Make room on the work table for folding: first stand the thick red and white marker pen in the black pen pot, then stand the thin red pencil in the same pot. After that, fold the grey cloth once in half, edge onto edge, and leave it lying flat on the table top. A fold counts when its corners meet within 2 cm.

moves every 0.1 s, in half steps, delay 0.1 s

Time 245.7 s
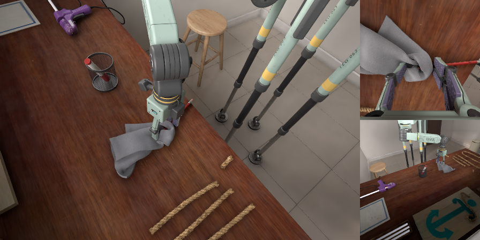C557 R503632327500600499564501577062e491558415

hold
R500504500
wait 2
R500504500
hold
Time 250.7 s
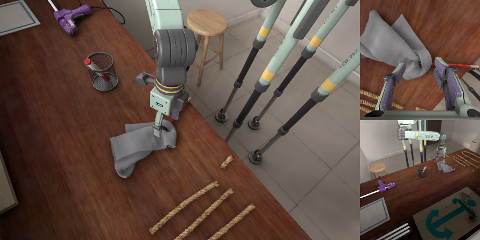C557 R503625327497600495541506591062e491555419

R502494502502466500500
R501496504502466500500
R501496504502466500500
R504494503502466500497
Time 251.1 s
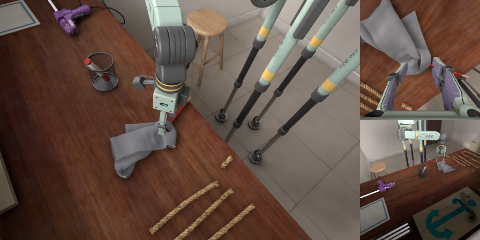C557 R503624328498600496516505599056e491556419

R504496503502466500500
R503496505502466500497
R503496505502466500500
R505496505502466500500
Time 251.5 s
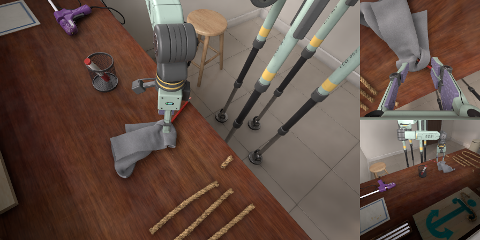C557 R504623329499600497490503599051e491557420

R505498505502466500500
R503498505502466500497
R503498507502466500500
R503496507500466500500
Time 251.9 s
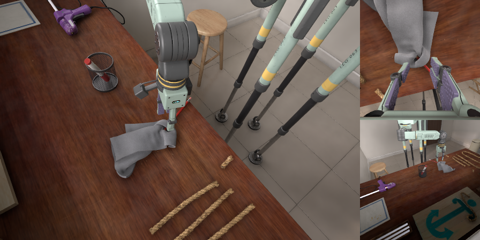C557 R505623330499600498465502594048e491557420

R503496505500466500500
R503498505502466500496
R505500505502466500500
R505500507502468500500
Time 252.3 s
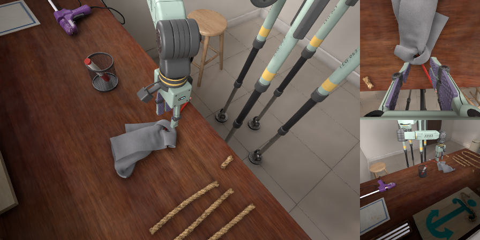C557 R506622331500600498442501581044e490558421

R503498507502466500500
R503498505502466500496
R503500505502466500500
R503500505502466500500
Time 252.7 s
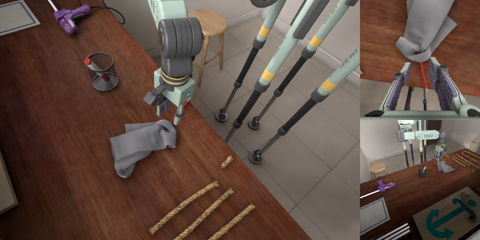C557 R507622332500600500423500563040e490559421

R503500505500468498500
R503500505500466498496
R503502505501466496500
R505502505501466496500
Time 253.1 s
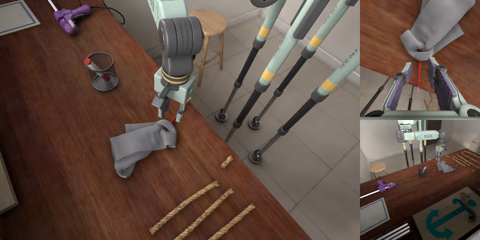C557 R507622333501600500409501542036e490560422

R505502505501466496500
R505502505501466494497
R505502507501468494500
R505502507499468496497
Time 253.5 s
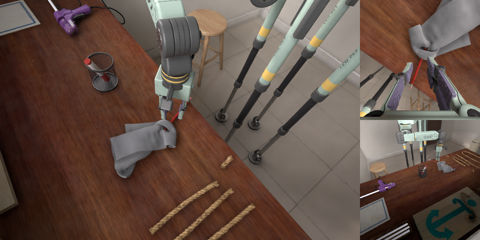C557 R508622334505600502402505517033e489562422

R505502507499466496500e497518504
R505504507501466496500
R505504507501466494500
R505504505501468494496
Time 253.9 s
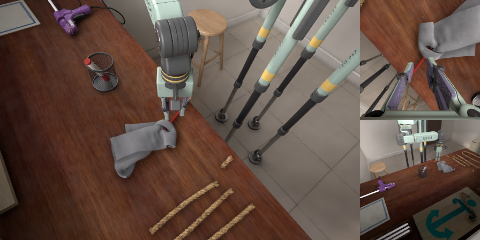C557 R510623336508600503401508491030e489566423

R503504505501466496500
R503504505501466496500
R503504507501466496500
R503506505501466496496
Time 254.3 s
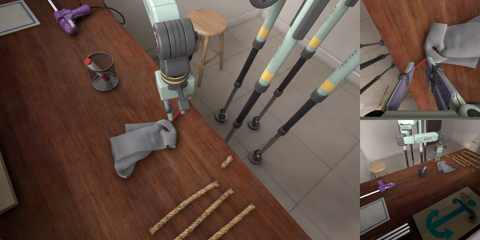C557 R510624337510599506407511466026e488568423

R504506503501468496500
R504506503501466494500
R502506502501466494500
R502506502501466496500
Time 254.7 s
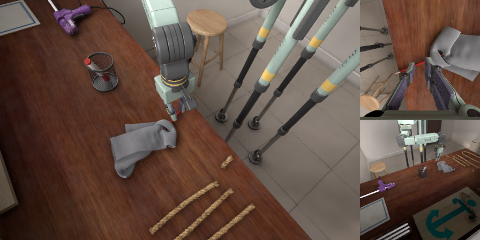C557 R511625338512599509419515444022e488570421

R502510500500466498500
R500512500500466500503
R498514500500470500503
R500514500500474500503
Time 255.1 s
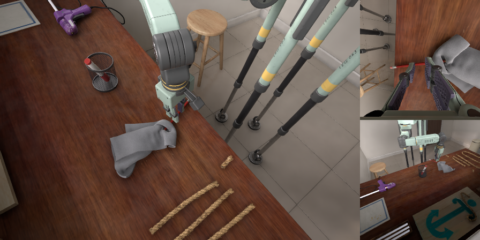C557 R511628338510599512435516425025e489572419

R500512500500480500495
R500508500500486500500
hold
hold
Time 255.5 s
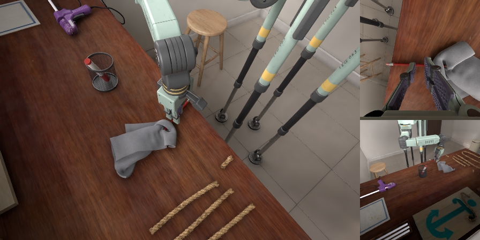C557 R511629338509599513444516419020e489572419

R500500500
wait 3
R500502502500498500500
R497504504500496500500
R497504504500496500500
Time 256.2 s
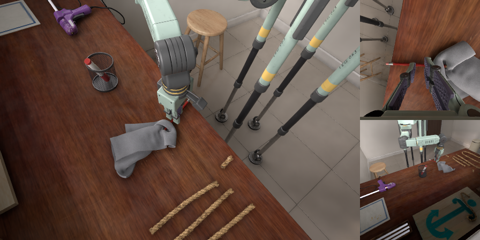C557 R511630338509599513445516418020e489573419

R497504504500496500500
R498504502500496500500
R500504502
R500504500
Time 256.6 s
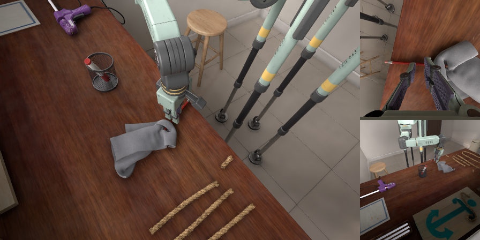C557 R510631338509599513447516417020e488573419

R500504500
R500506500
hold
R500504500
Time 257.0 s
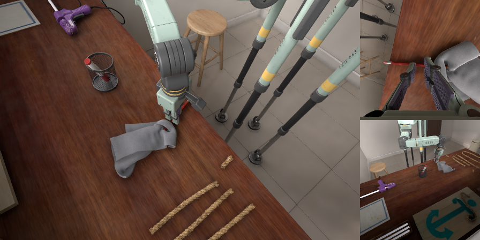C557 R510632338509599513447516417020e488574419

R500504500
R500506500
hold
R500504500
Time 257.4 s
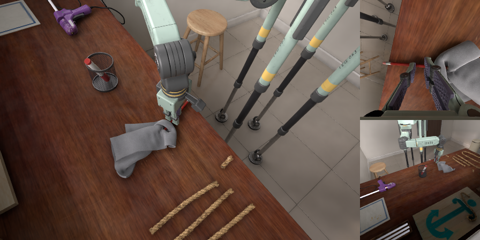C557 R510633338509599513447516417020e488574419

R500506500
R500506500
R500506500
R500506500
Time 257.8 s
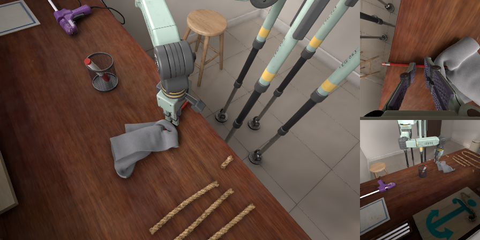C557 R510633338509599513447516417020e488574419

R500500500
hold
hold
hold
hold
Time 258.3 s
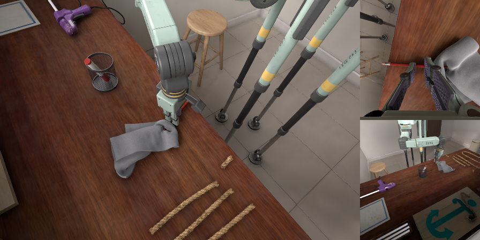C557 R510633338509599513447516417020e488574419

hold
hold
R498504498498500502500
R498504498497500504504
R497504495497500504500
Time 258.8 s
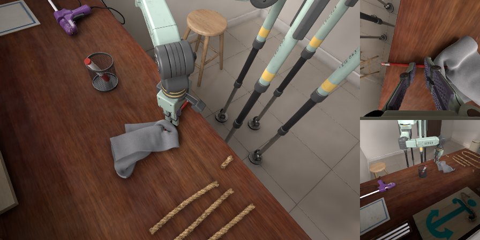C557 R510633338507599512447514417021e488574420

R497506495498500502507
R499506496496500501500
R498506498496500501505
R496506497
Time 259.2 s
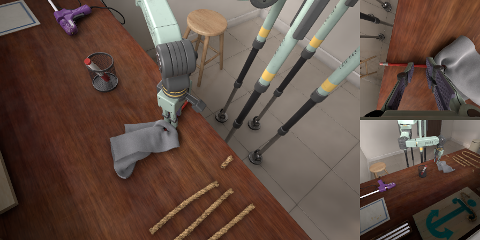C557 R510633337506599510447512416031e488574420

R496506497498500502505
R497506495
R497506495498500502505
R497506495
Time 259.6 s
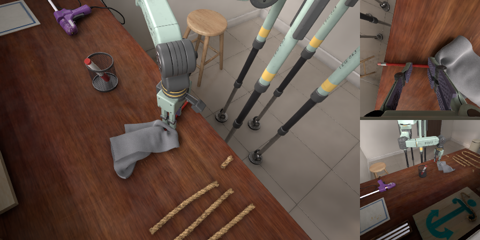C557 R509633337505599509447510416039e488574420

R498506498498502502504
R497506495
R497506495498500500505
R497506495
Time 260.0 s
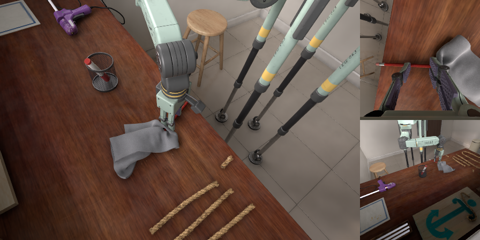C557 R509633336505600508447510416046e488574420

R497504495498500502505
R499506496
R498506498498500502505
hold
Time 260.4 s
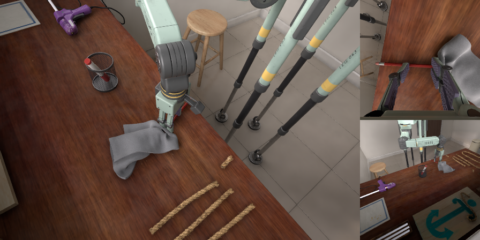C557 R508633335504600507447509416054e488574420

R498504498
hold
R500504500
hold
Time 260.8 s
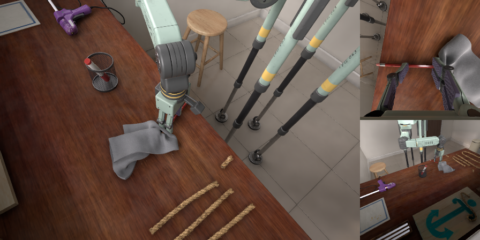C557 R508633335504600507447508416056e488574420

hold
hold
hold
hold
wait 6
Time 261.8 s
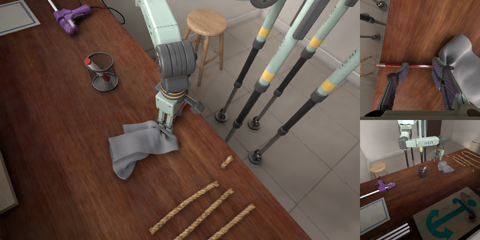C557 R508633335504600507447508416056e488574420

hold
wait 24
R498506500
R498506498
R497506495498500502503
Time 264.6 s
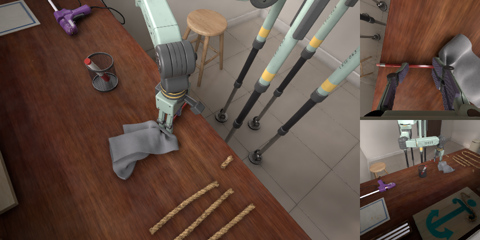C557 R508633335504600507447508416056e488574419

R497506495
R495506495498500502507
R497506495
R497504495498500502505
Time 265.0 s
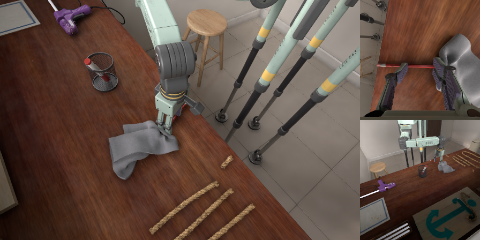C557 R508634334504600507447508416064e488574419

R497504495
R498504498498500500504
R497506495
R497506495498500502504
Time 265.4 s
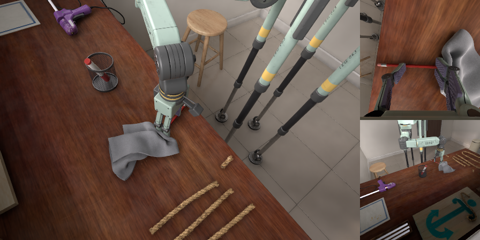C557 R507634333504600506447507416071e489574419

R497506495
R497504495498500502505
R497506495
R499504496498502502504
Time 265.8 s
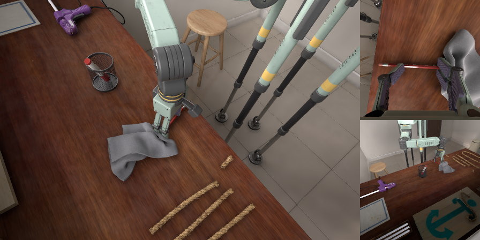C557 R507635333503600506447507416080e489575418

R499504496
R497504495498500502503
hold
hold
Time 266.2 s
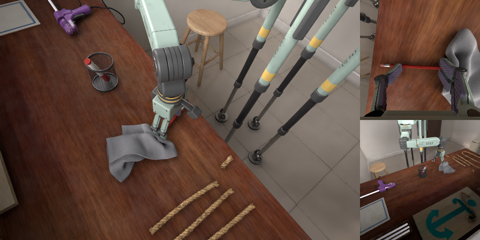C557 R506635332503600506447506416088e489575418

hold
R500504500
hold
hold
